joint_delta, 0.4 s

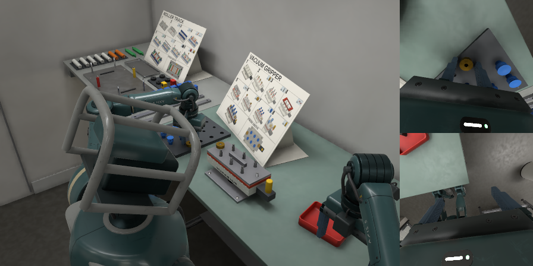R joints 125 59 -88 104 -63 115 -128, 376 -282 200, 0 0 -100, 0 -100 0, 110. L joints 115 69 -111 87 -81 93 50, 465 440 30, 1 0 -100, -54 84 0, 41. Torso joints 256. Base. Camera -160 -534 821, 48 69 -54, 82 -57 -1

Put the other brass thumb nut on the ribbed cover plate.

L498501500501499497500500 B500500500
